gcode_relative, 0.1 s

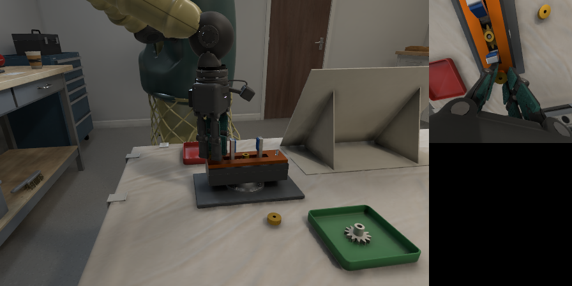R 668 -290 108, 0 0 -100, 59 -81 0, 21. Base. Camera 1126 -552 334, -80 47 -37, 51 86 -1

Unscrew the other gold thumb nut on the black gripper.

G91 G1 X0.2 Y-0.5 Z0.0 A0.0 B0.0 C0.0 S12.8
